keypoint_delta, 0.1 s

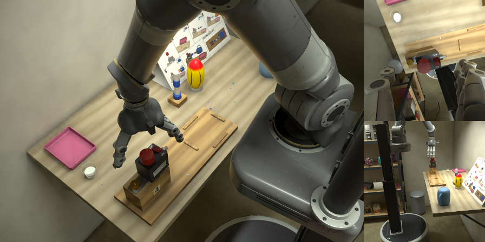R -126 812 592, 0 100 0, 82 0 57, 151, tips 0 -87 178, 30 93 178, 0 87 179, -30 94 176. Base. Camera 1056, -2 77 64, 100 3 0

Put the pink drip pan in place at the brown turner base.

R500500500496500497504500503t500493498i500498501m500503499r500497502 B500500500
